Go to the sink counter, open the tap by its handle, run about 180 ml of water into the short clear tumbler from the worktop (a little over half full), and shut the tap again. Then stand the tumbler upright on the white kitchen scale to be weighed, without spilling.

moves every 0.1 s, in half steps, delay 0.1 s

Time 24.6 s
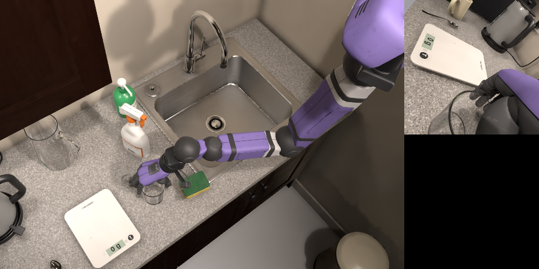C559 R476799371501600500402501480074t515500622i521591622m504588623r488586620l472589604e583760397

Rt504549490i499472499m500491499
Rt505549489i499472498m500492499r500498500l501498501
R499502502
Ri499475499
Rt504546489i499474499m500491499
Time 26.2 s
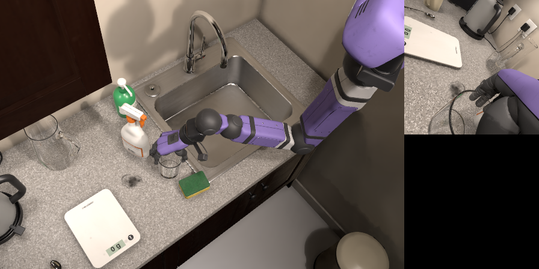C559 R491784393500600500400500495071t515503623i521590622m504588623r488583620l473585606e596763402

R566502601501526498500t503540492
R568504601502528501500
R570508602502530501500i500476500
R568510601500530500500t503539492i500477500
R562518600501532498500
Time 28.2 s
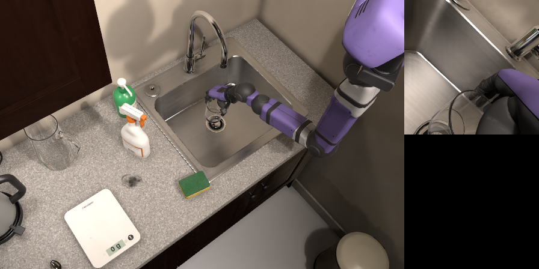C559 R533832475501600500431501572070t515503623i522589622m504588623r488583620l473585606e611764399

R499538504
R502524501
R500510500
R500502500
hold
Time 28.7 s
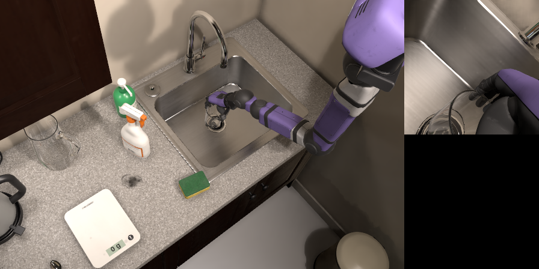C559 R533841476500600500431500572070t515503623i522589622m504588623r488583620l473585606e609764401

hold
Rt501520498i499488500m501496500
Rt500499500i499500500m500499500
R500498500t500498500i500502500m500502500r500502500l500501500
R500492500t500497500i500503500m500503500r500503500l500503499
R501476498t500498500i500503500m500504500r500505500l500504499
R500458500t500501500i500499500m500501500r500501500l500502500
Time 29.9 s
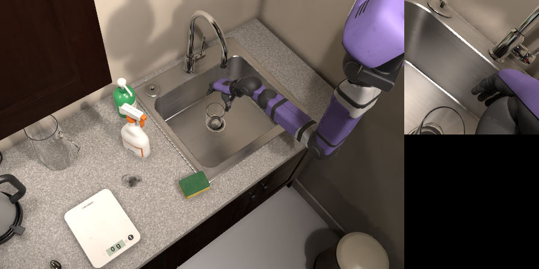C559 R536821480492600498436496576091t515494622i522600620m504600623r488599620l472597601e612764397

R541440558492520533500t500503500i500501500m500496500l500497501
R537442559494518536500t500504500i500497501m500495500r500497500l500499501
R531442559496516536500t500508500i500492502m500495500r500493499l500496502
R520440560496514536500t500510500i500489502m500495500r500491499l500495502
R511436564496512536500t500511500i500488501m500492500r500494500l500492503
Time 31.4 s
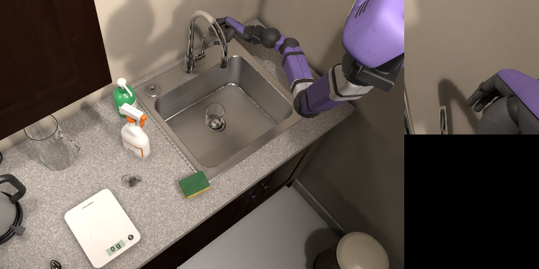C559 R529781528425566497468469590045t515516622i521576623m504577623r488577619l472579607e604759433

Rt500501500i500499500m500499500
hold
Ri500502500m500501500
hold
R493504496t500503500i500499500m500499500r500498500l500499500
R480510490t501509499i500495500m500497500
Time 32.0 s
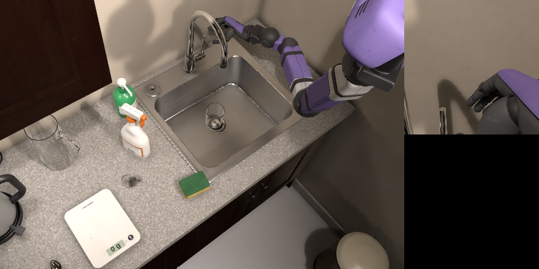C559 R528781528425566497469468590042t515519622i521576623m504576623r488577619l472578607e603758433

R467518484t500503500i500499500m500499500r500497500l500498500
R459520482t501512497i500494499m500496499
R459520484t499499500i500499500m500498500r500498500l500498500
R463518485t500504499i500498500
R478514483t499498502i500501501m500498501r500497500l500495501
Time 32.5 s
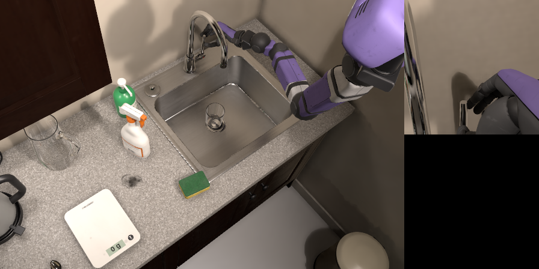C559 R519785524425566497469468590029t516527621i521571622m504572622r488573619l472575607e601759431

R494510479i500497500m500496500r500495500
R507510475507500504500t500503500i500498500m500498500
R517508470517500513500t502519494i500489498m500494498
R523512463525500520500t500505499i500496500m500498500r500495500l500496500
R526516460531500524500t501510496i500490498m500496499l500496500
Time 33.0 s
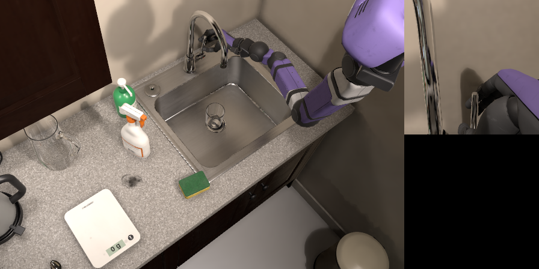C559 R519787519421562502471460587017t516537619i521570623m504567622r488568619l472570608e602761425

R520518466529500521500t499489503i500498500m500501501r500501500l500502500
R516518473523500519500l500503500
R511516476520500516500m500501500
R511516478519500514500i500496500l500501500
R511520478520500516500i500494500
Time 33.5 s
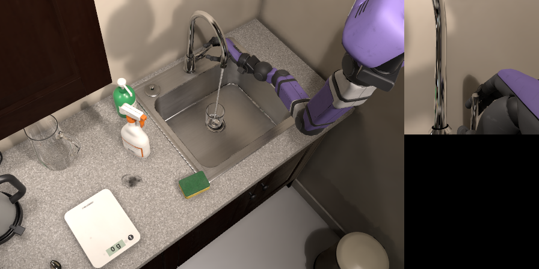C559 R523790514413546515479438575027t515528622i521572623m504569623r488568619l472571608e604762418

R511524476525498520500
R511522478522498517500i500492499m500498500
R506514485512500510500i500491499
Ri500488498
Ri500487498m500497499
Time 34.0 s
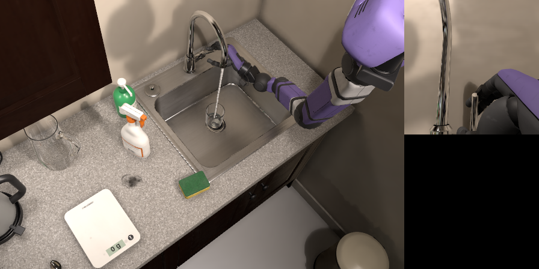C559 R525792511408533521488424564030t515527622i521575624m504570623r488568619l472571608e604761423

Ri500486497
Ri500486497m500496499
R503508488i500485497
Rm501495499
Ri499486498
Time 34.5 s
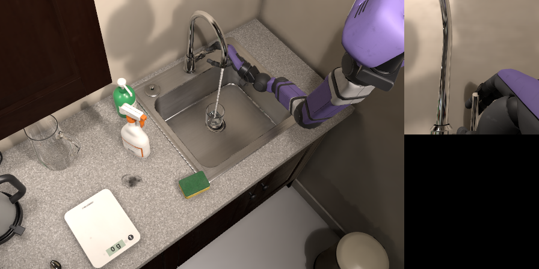C559 R525792512408533521487425564028t515527622i522571623m504570623r488568619l472571608e604761424

Ri499485498
R503506488498500499500
R502500492494500498500i499484497
R498494499493500496500i500491498m500498499l501499500
R496486507491500495500i500493499
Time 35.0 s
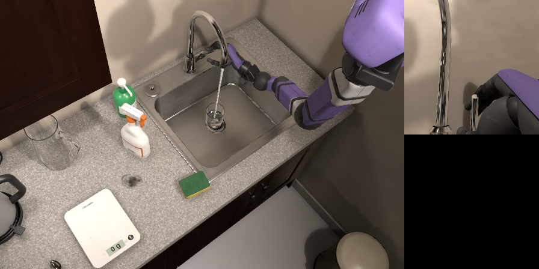C559 R524792512408535520486426566025t515527622i521567623m505567623r488568619l472571608e604762423

R495480515491500495500t500503500i500498500m499499500r500493500l500496500
R494478519493500494500t501513496i500496499m500497499r500496500l500496500
R491478524490500491500t502523491i500491497m500494498r500496500l500495500
R486478527483500487500t500501501i500501501m500498501l500503500
R483476537478502483500t499505499i500502501m500500501r500497500l500497500
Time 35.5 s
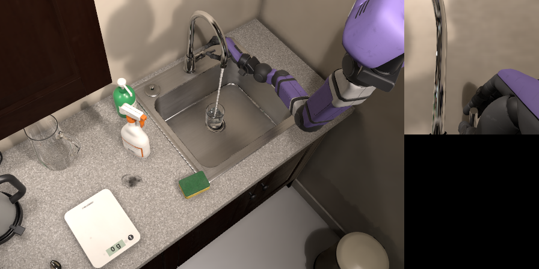C559 R522788515411542515481434572008t517536619i521557621m504562621r488564619l472566608e604762421

R480476546473502479500t500519492i499496499m500497499r500498500
R474482545469502476500t503537480i499484494m500492496
R474488545470500475500t501532483i500487495m500493497
R481492544473500478500t499523488i500492497m500495498r500497500l500497500
R485494544478502483500t498516492i500493498m500499500
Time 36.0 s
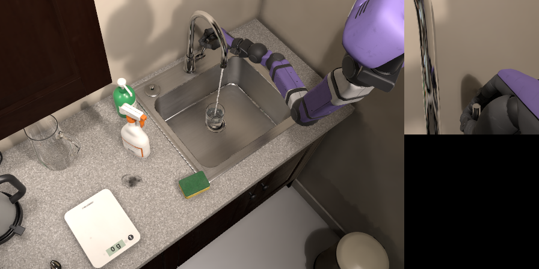C559 R516786522421561503471458586000t521545617i521554620m504556619r488561619l472563608e601760427

R491496537487502488500t498513494i499494499m500500501r500497500l500497500
R495498532t493486505i500507502m500507504r500503500l500502500
R498500529499500498500t491486505l501502500
R498500522t489488504i501508502
Rt489498501l500502500
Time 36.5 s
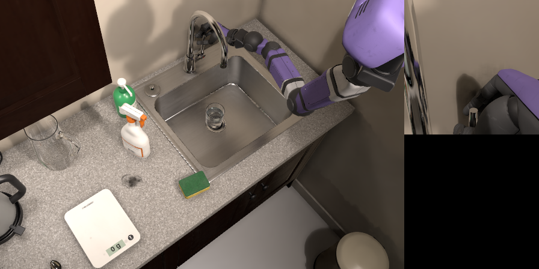C559 R513785528425566498469468589020t520526623i521560622m504561623r488562619l473563608e598758434

Rt489505499l499503500
Rt491508498l499502500
R502502509t492511497
R501502511t492513497
R500500513t492514497
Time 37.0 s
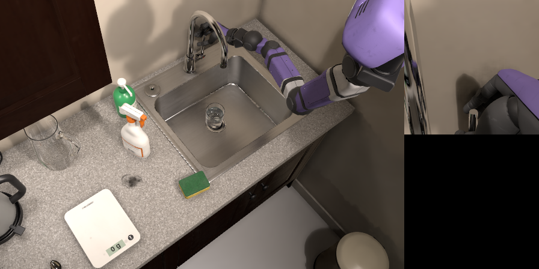C559 R513786528425566497469468590024t516523624i521562623m504562623r488562619l472565608e598757435

Rt492516496
Rt492518496
Rt493520495
Rt493521495
R508500507t493511495i500510500m500510500r500510500l501509500
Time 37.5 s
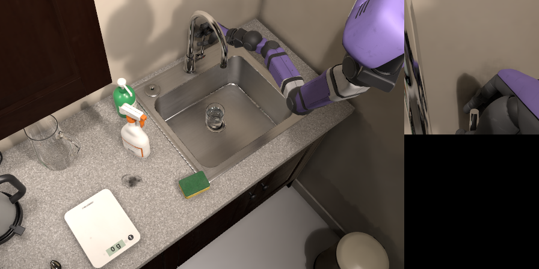C559 R513786528425567497469469590021t515525624i521562623m504562623r488562619l472565608e598757435

R520500495i500510500
R538496490t493509495
R560488495t492501497i500506500m500506500r500506500l500506499
R575484499501500498500t492500497i500504500
R578484496502498494500t494497498i500505500m500505500r500505500l500505499
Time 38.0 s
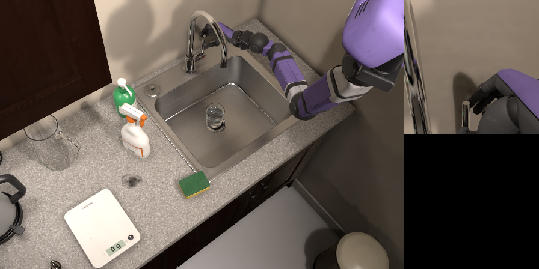C559 R521784526425566498469468590028t510530620i521573623m504573623r488574620l473575608e600759431

R568502468500498485500t504488502i500504500m500505500r500504500l500504499
R562524443502498473500t506483503i500508500m500508500r500508500l500507498
R554540422501496467500t506488503i500505500m500505500r500505500l500504499
R550548415501496463500t503486501i500510500m500510500r500510500l500508498
R542552414501494461500t502492500i500506500m500506500r500506500
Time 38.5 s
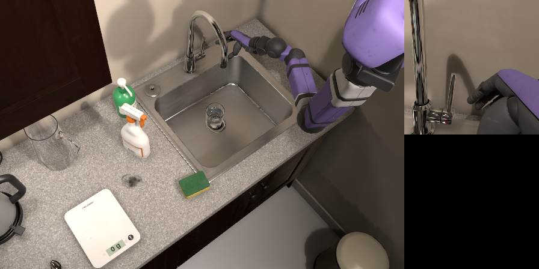C559 R538789513439580498462474589052t514514622i521582623m504582623r488582620l473583606e606762420

R529560415503492461500t501488500i500511499m500511500r500511500l499510496
R513568419503490461500t501495500i500505499m500505500r500505500l500505498
R500574423503488461500t500490500i500509498m500510500r500510500l500508497
R482576428504484464500t500494500i500505499m500506500r500506500l500504498
R466578430504480466500t500491500i500508498m500508500r500509500l499506497
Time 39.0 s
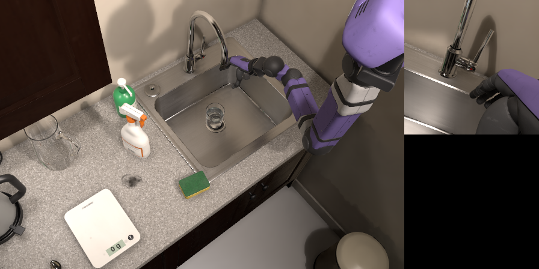C559 R544806493470595497448487585079t515500622i521594622m504595623r488595620l472595602e608764401

R459580434506480466500t500496500i500503499m500503500r500504500l500503499
R457576441508480467500t500494500i500505499m500506500r500503500l500504498
R463566449506484473500t500495500i500504499m500505500r500502500l500503498
R473548465506488481500i500504499
R485528479503492488500r500502500
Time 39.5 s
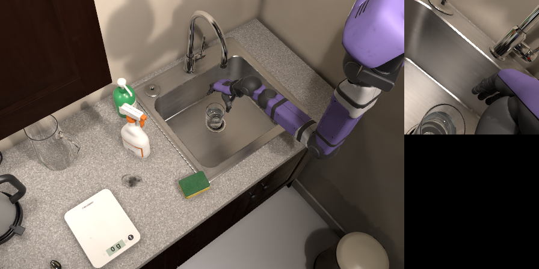C559 R535825478497600498433499574093t515491622i521602620m504604623r487602620l472601599e612764397

R494512492r500503500
hold
hold
hold
R498516499
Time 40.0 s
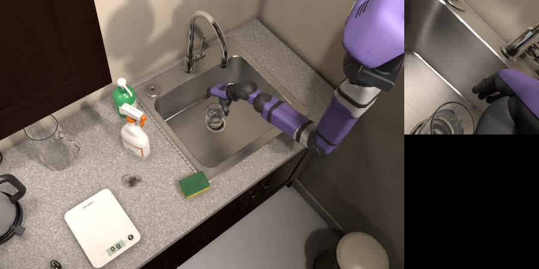C559 R534828476501600500431501573093t515490622i521603619m504604623r487606620l472601599e612764398

R499534498
R499550498
R498556499
R496550499
R498536499
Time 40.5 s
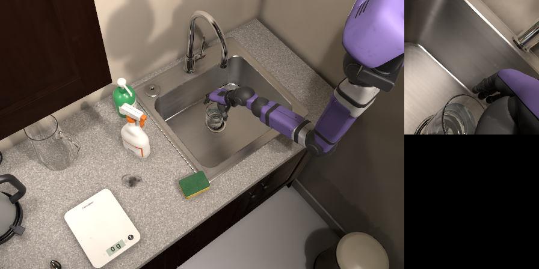C559 R534838476501600499431501573093t515490622i521603619m504605623r487606620l472601599e610764399

R500520500
hold
hold
Rt500504500i500496501m500496500r500496500l500497502
Rt500512500i500489503m500489500r500488500l500492504
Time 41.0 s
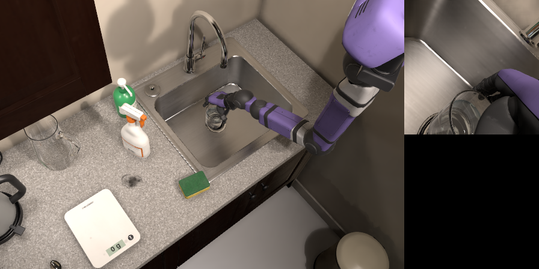C559 R533842475500600500431501573093t515490622i521603619m504604623r487606620l472601599e609764401

Ri500490503l500491504
Rt500510500m500490500r500490499l501491504
Rt500510500i500505499m500489500r500490499l501494503
Rt500498500m500489500r500490500l500494502
Rt501514500i499490502m500499500r500499500l499500500
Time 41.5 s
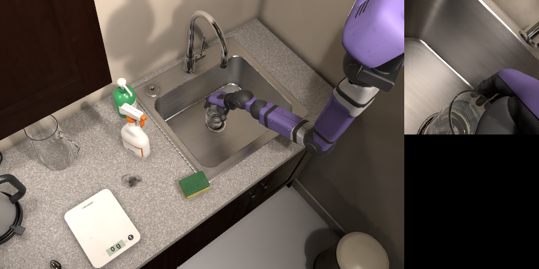C559 R534842475500600499431501573077t515502622i522598621m504589623r487589619l472589604e609764401

Rt502532497i499480503m500496499l500502499
Rt503546491i499474502m500492499
Rm500491499
Rt504547489i499475501m500488498r500497500l500497501
hold
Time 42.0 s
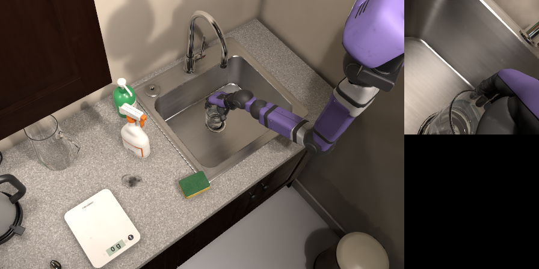C559 R534842475501600499431501573071t514504623i521592622m504588623r487589619l472590604e609764401

Ri499477501
R500498500
R500482500
R498460499
R495428494502498501500
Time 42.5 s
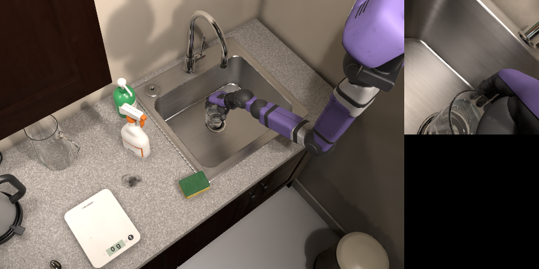C559 R534841475501600499431501573071t515504623i521592622m503588623r487586619l472587605e610764400

R494402486502496501500
R490390470500492500500
R485392458500488500500
R478400446500484500500
R475410436500482500500
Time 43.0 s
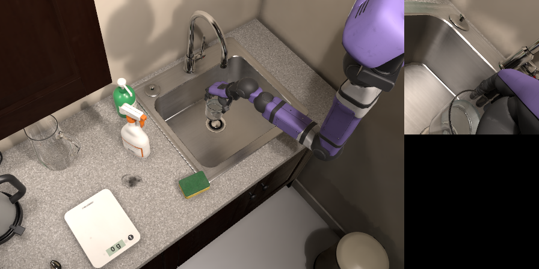C559 R532818470500600500428500569071t515504623i521592622m503588623r487586619l472587605e614764396

R472420425498478499500
R471428414498474499500
R471434408498472499500
R467440405500472500500
R464448404500470500500
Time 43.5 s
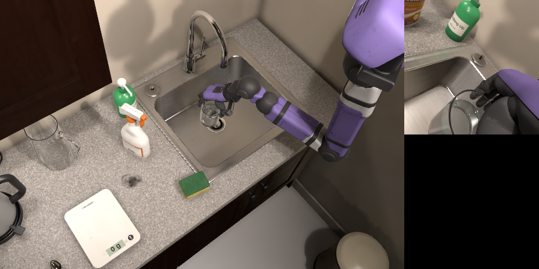C559 R525796448501600500414501551071t515504623i521592622m503588623r487586619l472587605e619763395

R458454400498468499500
R453460399498466499500
R446466394498466499500
R444474394498468501500
R442480398499470502500
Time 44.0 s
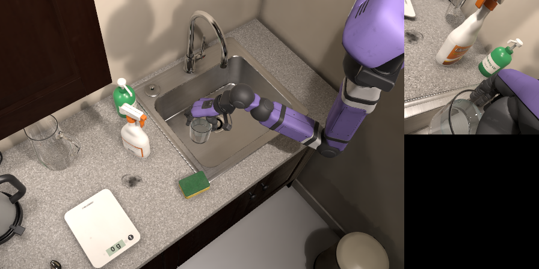C559 R514787423501600500403501525071t515504623i521592622m503588623r487586619l472587605e618763399

R441486397500470500500
R436492398500470500500
R432494399498472499500
R431498401498476499500
R426496405499478502500
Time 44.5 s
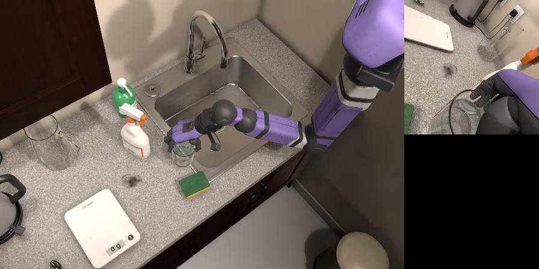C559 R499785399501600500400501500071t515504623i521592622m503588623r487586619l472587605e605764402

R423496409499480502500t503546488m502488499
R419496414499482502500
R414496416500484500500
R412496422500488500500
R407496425499490502500
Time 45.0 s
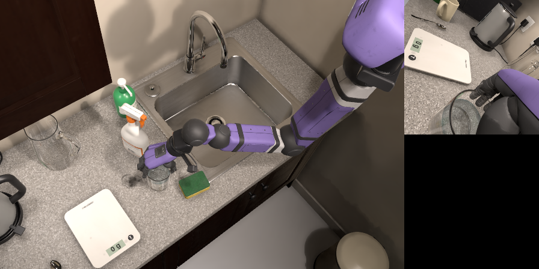C559 R479785377502600501401502483071t514504623i521592622m504588623r487586619l472587605e585761398

R405498433499490502500
R402500438499490502500
R399500439498492501500
R402500436498494501500t504545488i499478501m500487499
R405500439499494502500
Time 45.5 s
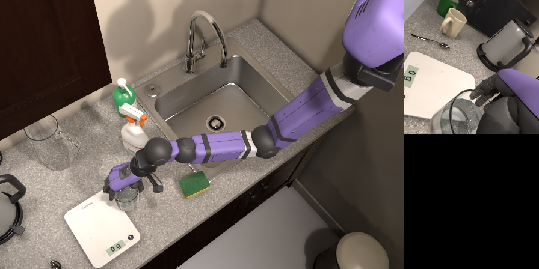C559 R454785360501600500403501475071t514504623i521592622m505588623r487586619l472587605e561751391

R407500441499494502500
R422510454499496502500
R440524464499498502500t505544489i498478501
R465538477
R479538487
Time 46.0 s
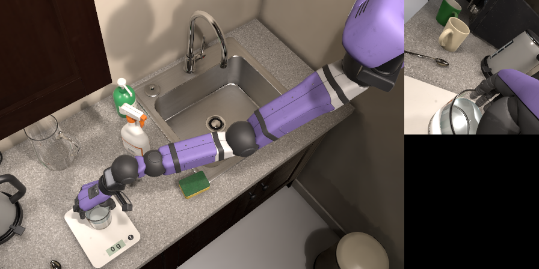C559 R435790347501600500404501471071t514505623i521593622m504589623r487586619l472587605e541732382

R490530497
R496520499500500500500t503543489i499479501
R498510499
Rt502542490m501489499
hold
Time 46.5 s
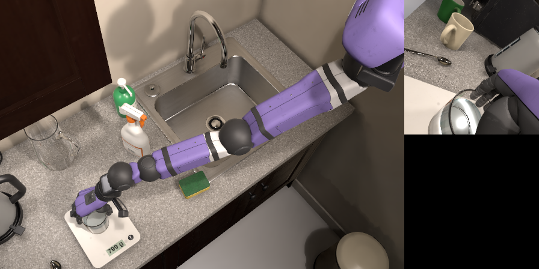C559 R433794345501600501404502471071t516504623i521592622m504588623r487586619l472587605e536726380

Rt501541490i499480501
R503510503t501534494i499485501m501491499
Rt500513499i500494501m500497500
R501506502t500499500i500501500m500501500r500501500
R501504504t500498500i500502500m500502500r500502500l500502499
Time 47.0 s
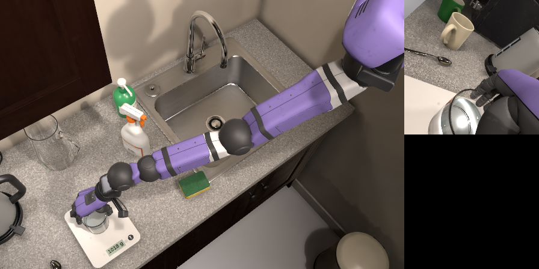C559 R433794345501600501404502471072t516504623i521594622m503589623r487586619l472587605e536726380

R501500504t500497500i500502500m500503500r500504500l500503499
R503486505t500497500i500502500m500504500r500505500l500504499
R503464503t499491499i500505499m500510500r500508500l500510496
R511436505t499488499i500510497m501513500r500515500l500510495
R527418508t499491499i500507498l500508496
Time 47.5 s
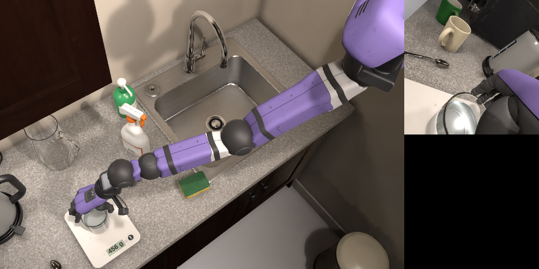C559 R433790346501600500404501471088t516496623i521600620m503597623r487594620l472595602e537728381

R549418512t500496499i500503499l500504498
R563430514i500499501r500503500l500502499
R558452515t500501500
R542470512l500501499
R521486508
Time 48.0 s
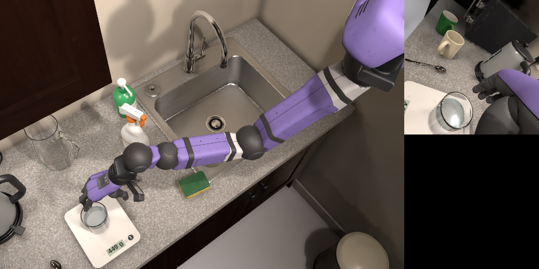C559 R446772349500600500404500471093t515490622i521604619m504605623r487606620l472601599e548740384

R508496502
hold
hold
hold
hold
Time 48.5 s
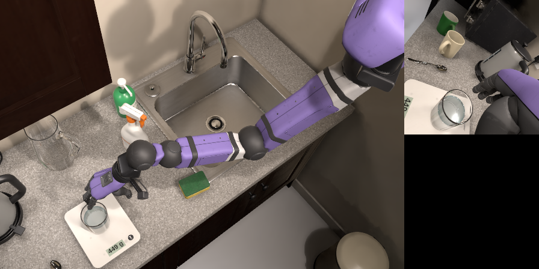C559 R447771350501600500404501471093t515490622i521604619m504605623r487606620l472602598e550741384

hold
hold
hold
hold
hold
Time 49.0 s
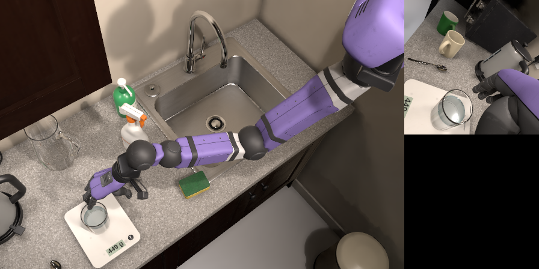C559 R447771350501600500404501471093t515490622i521604619m504605623r487606620l472602598e550741384

hold
hold
hold
hold
hold
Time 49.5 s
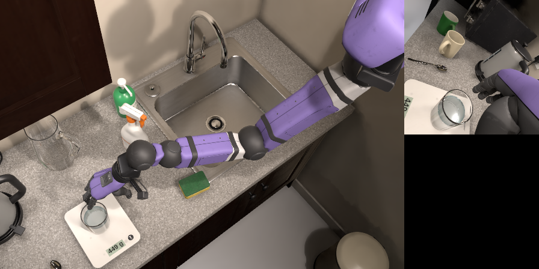C559 R447771350501600500404501471093t515490622i521604619m504605623r487606620l472602598e550741384

done
